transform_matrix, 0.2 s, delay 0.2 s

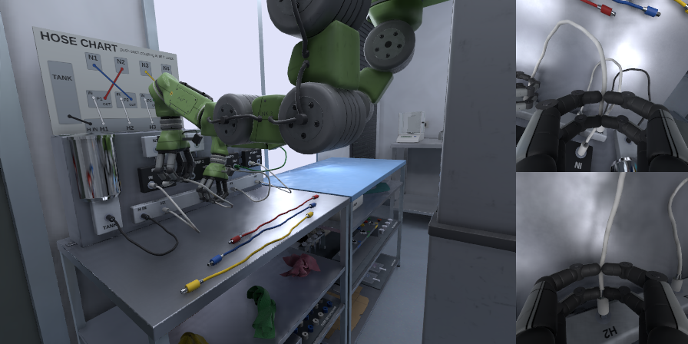R 624 -18 886, -2 33 -94, 2 94 33, 0, tips 18 -9 131, 18 7 131, -18 8 130, -18 -9 130. L 541 164 1013, 0 0 -100, -34 94 0, 1, tips 19 9 131, 18 -8 131, -18 -6 129, -18 6 128. Base. Camera -105 571 1163, 63 -75 -18, -77 -64 -5
right matrix: -0.999 0.023 -0.022 0.624 0.014 0.943 0.332 -0.018 0.029 0.331 -0.943 0.886; gripper: 0.000; thumb: 0.018 -0.009 0.131; index: 0.018 0.007 0.131; middle: -0.018 0.008 0.130; ring: -0.018 -0.009 0.130
left matrix: -0.940 -0.340 0.003 0.541 -0.340 0.940 -0.003 0.164 -0.002 -0.003 -1.000 1.013; gripper: 0.001; thumb: 0.019 0.009 0.131; index: 0.018 -0.008 0.131; middle: -0.018 -0.006 0.129; ring: -0.018 0.006 0.128
base: 0.000 0.000 0.000

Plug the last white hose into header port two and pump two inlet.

right matrix: -1.000 0.018 -0.014 0.622 0.012 0.944 0.331 -0.020 0.019 0.331 -0.944 0.893; thumb: 0.018 0.004 0.122; index: 0.018 -0.011 0.118; middle: -0.018 -0.008 0.119; ring: -0.018 0.009 0.119
left matrix: -0.940 -0.340 0.001 0.544 -0.340 0.940 -0.002 0.164 0.000 -0.003 -1.000 1.012; gripper: 0.000; thumb: 0.018 0.003 0.127; index: 0.018 0.002 0.125; middle: -0.018 -0.001 0.125; ring: -0.018 0.001 0.125
base: 0.001 0.000 0.000
